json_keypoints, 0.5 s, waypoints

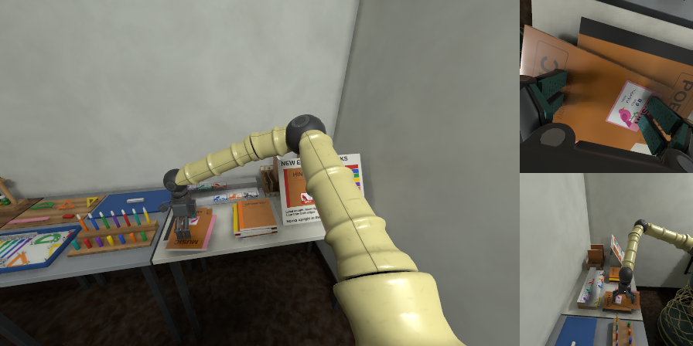R 793 -60 33, 0 0 -100, 93 -38 0, 112. Base. Head -29 28. Camera 129 -44 608, 77 -43 -47, -48 -88 0
{"arm": {"points": [792.0, -59.6, 153.3, 731.4, -34.9, 33.0, 853.6, -84.6, 33.6]}, "base": [0.0, 0.0, 0.000], "head": [-0.505, 0.490]}

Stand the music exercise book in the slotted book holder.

{"arm": {"points": [752.1, -51.2, 197.1, 724.5, -42.3, 67.5, 831.5, -71.9, 92.7]}, "base": [-0.1, 0.0, 0.000]}
